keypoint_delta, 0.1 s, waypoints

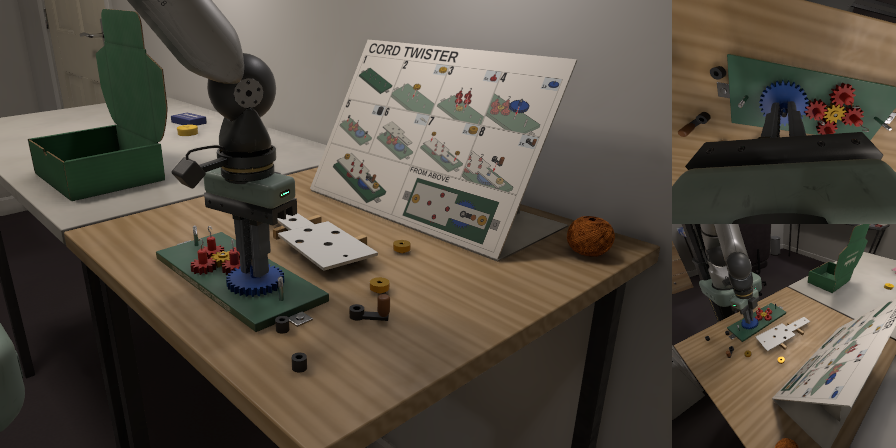R -110 344 706, 0 100 0, -82 0 57, 11. Camera 383, -1 38 93, 100 2 0

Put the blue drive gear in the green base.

R499500500509501494494501506
